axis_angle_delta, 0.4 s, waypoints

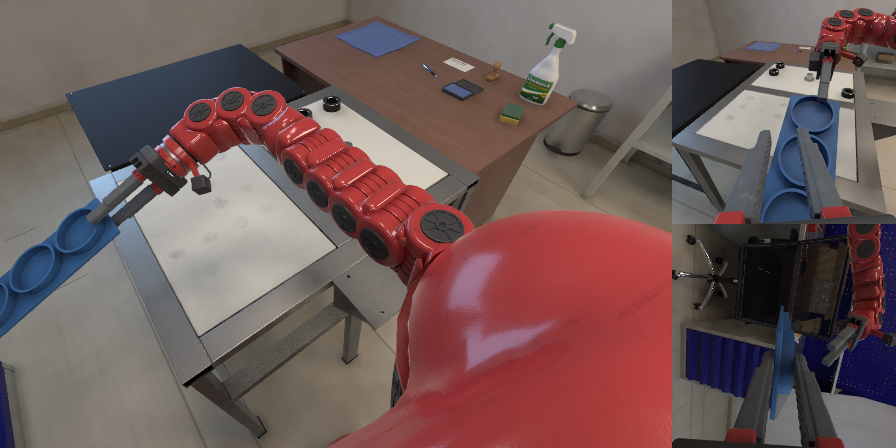R 651 35 255, -8 94 -32, -6 32 95, 20. L 673 200 303, 31 -88 -35, -93 -36 9, 27. Camera 145 -47 667, 50 -40 -77, -62 -78 0

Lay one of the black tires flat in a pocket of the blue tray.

right position: 9.1 -4.6 -1.3; rotation: -0.06 -0.12 -0.99 19.8; gripper: 0.0
left position: 0.0 0.0 0.0; rotation: 0.95 0.31 0.01 0.1
